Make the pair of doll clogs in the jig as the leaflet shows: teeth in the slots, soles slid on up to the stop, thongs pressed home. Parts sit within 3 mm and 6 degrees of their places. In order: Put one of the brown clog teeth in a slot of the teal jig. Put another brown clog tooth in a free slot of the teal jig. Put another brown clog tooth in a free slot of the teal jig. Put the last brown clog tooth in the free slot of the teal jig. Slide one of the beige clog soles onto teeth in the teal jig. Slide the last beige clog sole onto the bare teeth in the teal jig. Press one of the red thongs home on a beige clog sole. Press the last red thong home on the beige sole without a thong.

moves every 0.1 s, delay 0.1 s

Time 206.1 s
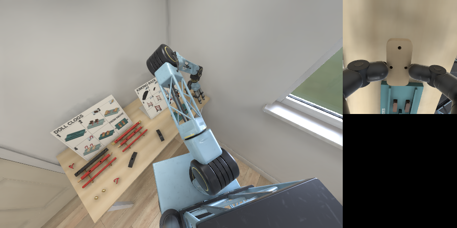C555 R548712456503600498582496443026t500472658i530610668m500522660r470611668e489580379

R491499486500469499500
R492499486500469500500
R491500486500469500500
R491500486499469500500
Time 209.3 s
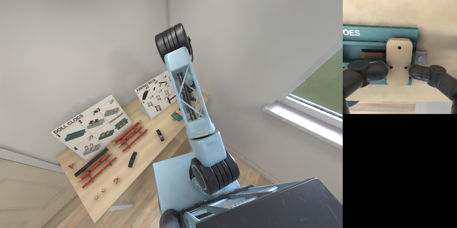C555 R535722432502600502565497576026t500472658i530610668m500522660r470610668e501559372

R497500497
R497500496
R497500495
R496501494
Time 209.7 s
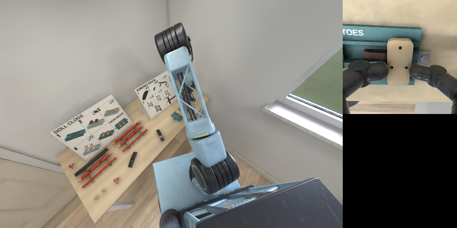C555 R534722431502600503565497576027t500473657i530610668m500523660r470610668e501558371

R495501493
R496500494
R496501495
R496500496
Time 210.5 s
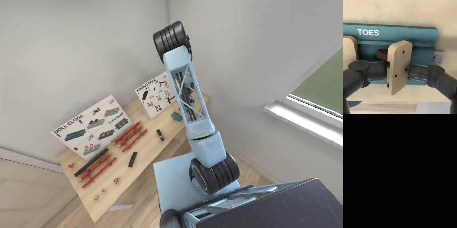C555 R530722427502600503565497576023t500474657i530610668m500520659r470610668e499557369

R497500496t500503500i500515489m500501501r500514489
R496500495t500501500i500514490m500499500
R501500500t500501500i500506496m500496499r500506495
R502500502i500495504r500496503
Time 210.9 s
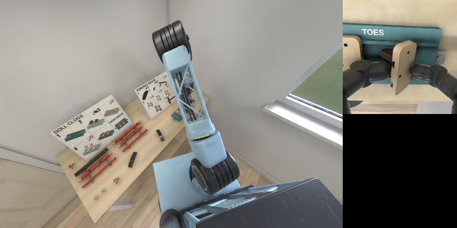C555 R529722426502600503565497576025t500475657i530622659m500524660r470622659e499556369

Rr500493506
Rt500501500i500494504r500494505
Rt500502500i500495504m500498500r500494504
Ri500495503r500496502
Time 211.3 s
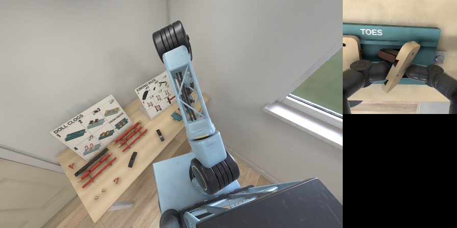C555 R530722426502600502565497576020t500476657i530615665m500518659r470615665e499556369

Rr500497502
Rt500502500
Ri500501500r500501500
Rt500501500i500503499m500501500r500502499
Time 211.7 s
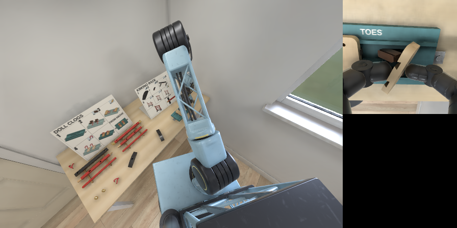C555 R530722427502600503565497576017t500477657i530611667m500517659r470611667e499556369

R500500499500502500500i500504498r500503497
R501499499501506499500i500504497r500504497
R502498498502510498500i500505496m500501500r500505496
R502496498502514497500i500505495r500505497
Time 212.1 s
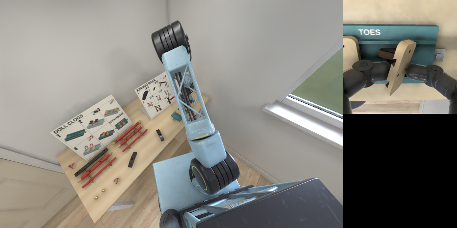C555 R530722426503600503569496572017t500478658i530616664m500518659r470616664e498556369

R502496497502515497500i500503497r500504497
R501496497502515497500i500502498
R502496497502513498500i500506495m500501500r500504496
R501497498501510498500i500505496r500505496
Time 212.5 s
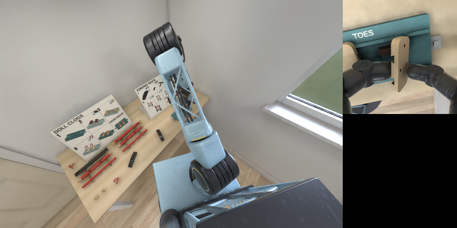C555 R531720425508600505583491555018t500478657i530620661m500519659r470618663e492557366

R500500500500499500500r500508493
R499502501r500505496
Rr500502498
hold
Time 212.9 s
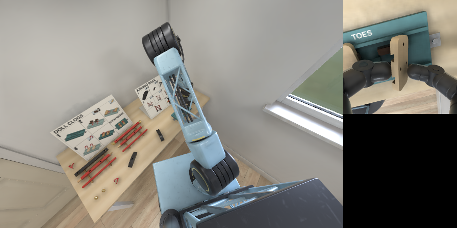C555 R531720425508600505583491554019t500478657i530625657m500520660r470624658e490557365

Rr500502498
hold
Rt500502500m500498500
R501499501t500505500m500496500r500502498
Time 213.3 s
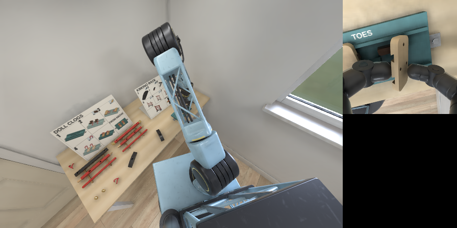C555 R531720425508600505583490554018t500478657i530625657m500520660r470622659e491557365

R503499501
R504499502t500504500m500496500
R503500502t500503500m500496500r500503497
R502500503t500503500m500496500
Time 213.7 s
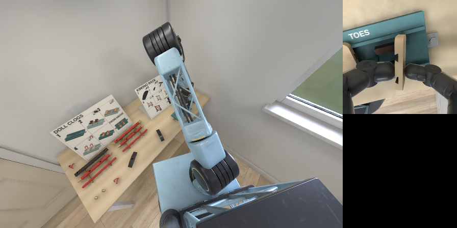C555 R532720426508600505583490554009t500483657i530625657m500515660r470621660e491556365

R502500502t500499500m500500501
Rt500500499i500497502m500498498r500502498
Rt500501498i500493506m500496497r500498502
Ri500493506r500495504
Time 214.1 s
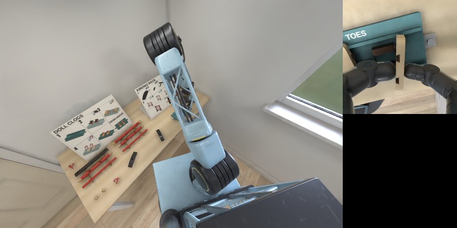C555 R533720426508600505583490554008t500483657i530623659m500514660r470620661e492557366

Rt500503499i500492506r500494505
Ri500492506m500496499r500494504
Rt500502500i500492505r500495504
Ri500492505r500496503
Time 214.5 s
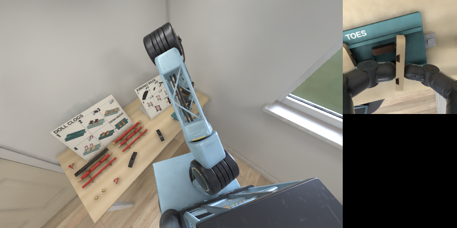C555 R533720426508600505583490554006t500484657i530613666m500513659r470613667e492557366

Rt500502499i500492505r500496503
Ri500493504m500496498r500499501
Rt500503499i500493504
R500499500
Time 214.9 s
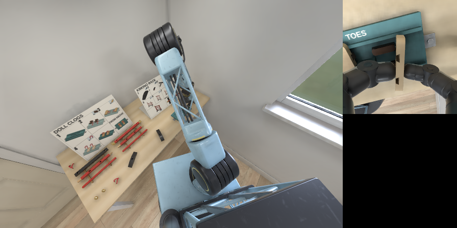C555 R533720426508600505583490554006t500484657i530604672m500513660r470610669e492557366

R500497500
R501493501500499500500
R502485503501498500500
R507481507502496499500
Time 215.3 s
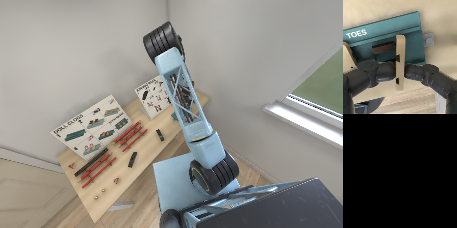C555 R533718427508600506583490555006t500484657i530600674m500513660r470610669e492556365

R518483515505490497500
R526490521507486496500
R527497520508486496500e526493506
R521501516507487497500
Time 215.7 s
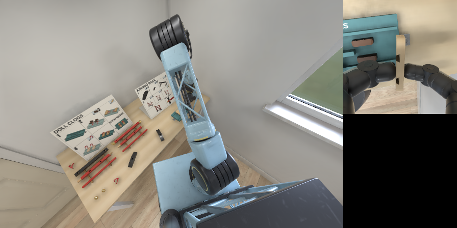C555 R541712433510598514573483566006t500484657i530600674m500513660r470610669e498551364

R517502513507488497500
R519501513507489498500
R517501511507490498500
R514501510506491499500
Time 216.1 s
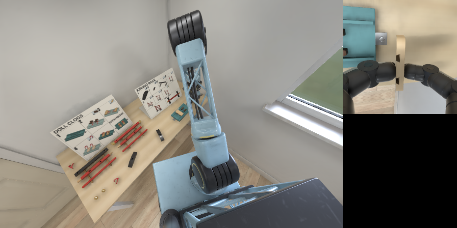C555 R549713440511596526560473575006t500484657i530600674m500513660r470610669e512548367

R512501509505492500500
R513501508505493500500
R513501508505493500500
R513501508505492500500
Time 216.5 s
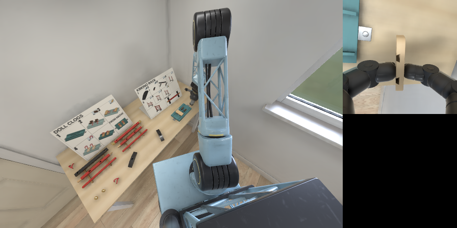C555 R554713443509594534550467580006t500484657i530600674m500513660r470610669e532546369

R514506509504492500500
R514512510504493500500
R513515510504494500500e551516506
R510517507504495501500e541517507
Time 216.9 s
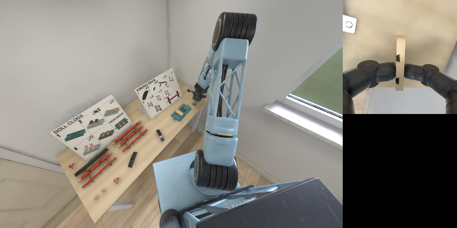C555 R560717448506592540541462583006t500484657i530600674m500513660r470610669e552548370

R504518503e527517508
R499517500e516514508
R499512499e509510505
R500506499e505506503
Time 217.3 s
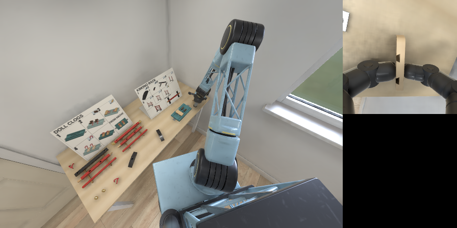C555 R561724449504591542539460583006t500484657i530600674m500513660r470610669e564555374

R500502500e503502501
Re501501500
hold
hold
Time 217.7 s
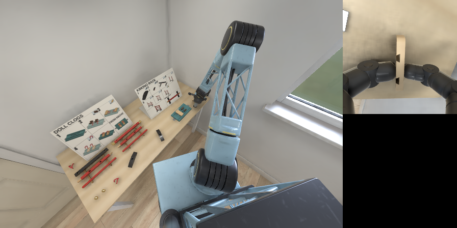C555 R561725449504590542539460583006t500484657i530600674m500513660r470610669e565556374

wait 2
R500501500
R500502500
R501503500
R501503499
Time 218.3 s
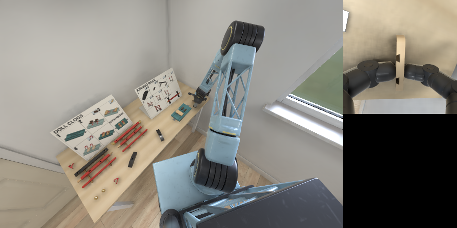C555 R561725449504590542539460583006t500484657i530600674m500513660r470610669e565556374

R501503499
R500503500
R500503500
R500500500
